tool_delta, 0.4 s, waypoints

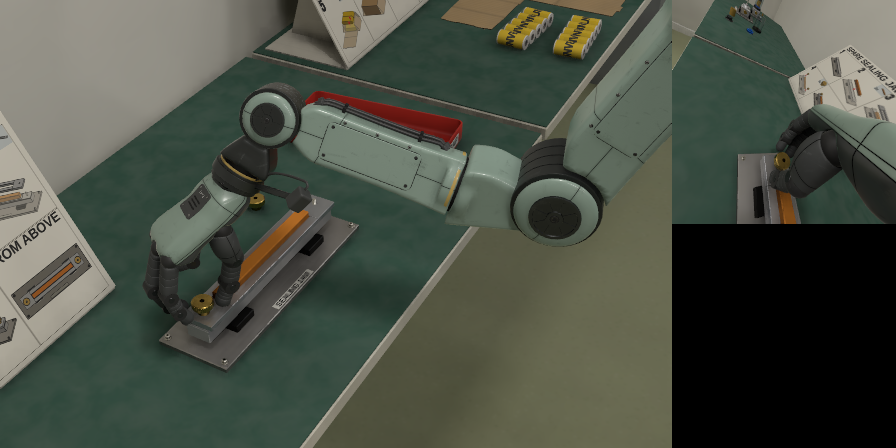R -199 814 908, 0 100 0, -91 0 -41, 32, tips 20 30 148, 31 82 150, 8 82 150, -13 49 80. Camera 1737, -2 61 79, 100 4 0

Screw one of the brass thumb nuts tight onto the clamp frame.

R500500500500500500485t500509500i500492500m500494500r500499501
